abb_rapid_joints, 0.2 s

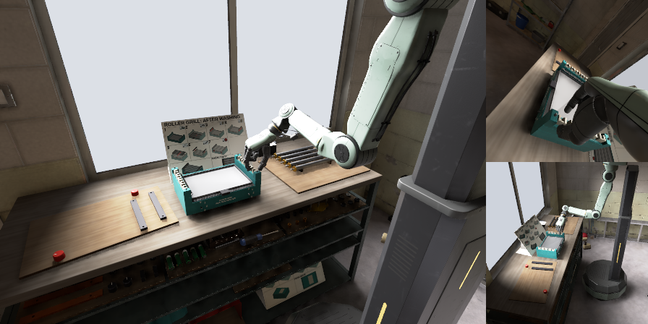R joints -2 7 93 42 -88 -77, 523 164 131, 6 11 -99, 14 98 11, 17, tips 19 31 148, 20 82 150, 8 53 90, -13 48 80. Torso joints 767. Base. Camera -350 574 633, 83 -34 -44, -38 -92 -1
MoveAbsJ [-2.1,7.2,93.1,42.2,-88.3,-77.0], vmax, fine, tool0;
g_MoveTo 16.8;
Set_thumb [19.4,31.3,148.5];
Set_index [20.4,81.7,149.9];
Set_middle [8.2,52.7,89.5];
Set_ring [-13.2,48.2,79.7];
Set_torso [766.5];
Set_base [0.0,0.0,0.0];

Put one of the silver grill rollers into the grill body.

MoveAbsJ [-1.5,7.2,95.9,42.1,-90.2,-75.0], vmax, fine, tool0;
g_MoveTo 16.9;
Set_thumb [19.5,31.4,148.5];
Set_index [20.3,81.5,149.9];
Set_middle [8.1,52.7,89.6];
Set_ring [-13.3,48.6,79.2];
